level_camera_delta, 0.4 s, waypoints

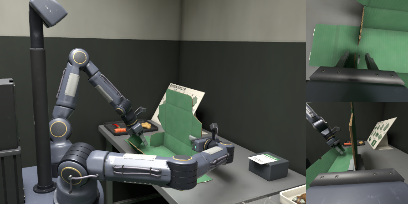R 191 430 1269, -45 4 89, 89 -2 45, 2. L -40 516 1447, 45 87 23, 46 0 -89, 52. Base. Camera 559, 0 20 98, 100 -2 0

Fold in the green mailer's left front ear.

R499513501498500501498 L515511507 B500500500
